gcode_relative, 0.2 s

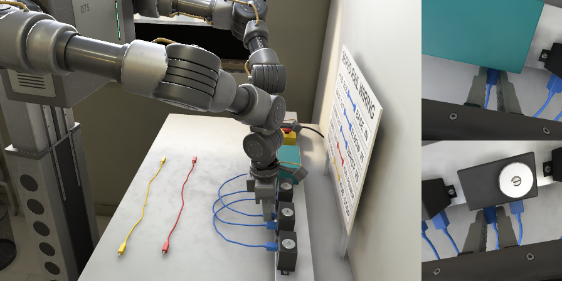R 592 -88 45, 13 1 -99, 14 -99 0, 15. L 567 106 44, 13 2 -99, 14 -99 0, 15. Base. Camera 657 -846 681, -24 84 -50, 96 28 1

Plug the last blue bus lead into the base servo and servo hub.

T1 G91 G1 X12.6 Y1.8 Z0.9 A0.0 B0.0 C0.0 S0.0
T2 G91 G1 X11.9 Y1.7 Z-0.4 A0.0 B0.0 C0.0 S0.0
M100 (base) -0.4 0.0 0.0
